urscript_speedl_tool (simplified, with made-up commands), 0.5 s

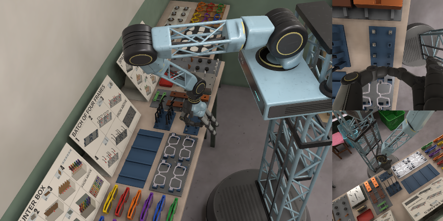R 55 1339 1224, 0 100 0, 96 0 -29, 0, tips 0 -12 158, 30 107 171, 0 8 160, -30 107 171. Camera 1390, -5 71 71, 100 7 0

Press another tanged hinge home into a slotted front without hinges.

speedl(in_tool([-0.209, -0.018, -0.003, 0.00, 0.00, 0.00]), a=5)
rq_move(255)
set_thumb([0.000, 0.000, 0.000])
set_index([0.000, 0.000, 0.000])
set_middle([0.000, 0.000, 0.000])
set_ring([0.000, 0.000, 0.000])
